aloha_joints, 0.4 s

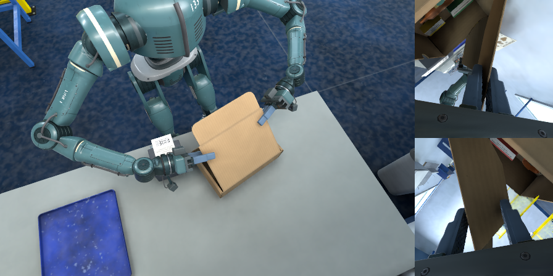R joints 35 60 -54 107 140 -35 -137, 452 -115 151, 26 94 -21, -61 -1 -80, 42. L joints 36 58 -52 109 131 -32 -127, 455 98 163, 28 -93 -22, 60 -1 80, 7. Torso joints 389. Base. Camera 679 -264 876, -35 23 -91, 56 83 -1
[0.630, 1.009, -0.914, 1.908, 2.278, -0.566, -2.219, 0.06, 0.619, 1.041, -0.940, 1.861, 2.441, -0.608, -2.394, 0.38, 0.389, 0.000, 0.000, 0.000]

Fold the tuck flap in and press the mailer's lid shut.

[0.622, 1.003, -0.910, 1.905, 2.285, -0.566, -2.228, 0.00, 0.461, 1.080, -0.676, 1.775, 2.452, -0.818, -2.405, 0.46, 0.389, 0.000, 0.000, 0.000]
